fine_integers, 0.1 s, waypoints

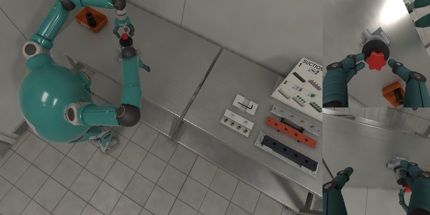R 433 -168 1136, 29 20 -94, -55 84 1, 108, tips 0 -63 145, 12 62 146, -12 62 146. L 528 91 1108, -1 0 -100, -93 38 1, 53, tips 0 36 146, 12 -34 146, -12 -34 146. Base. Camera 89 -713 2088, 28 26 -92, 76 -65 4
43304,-16848,113640,-7980,26830,1583,10814,0,-6301,14522,1151,6216,14635,-1152,6232,14621,52761,9058,110760,17521,-26022,-122,5310,0,3593,14574,1151,-3430,14648,-1152,-3424,14650,0,0,0

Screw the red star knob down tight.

43346,-16775,113660,-7979,26825,1582,10839,0,-6292,14508,1151,6313,14617,-1151,6275,14593,52741,9034,110799,19930,-24218,-115,5293,0,3579,14593,1152,-3407,14600,-1151,-3451,14667,2,22,-2
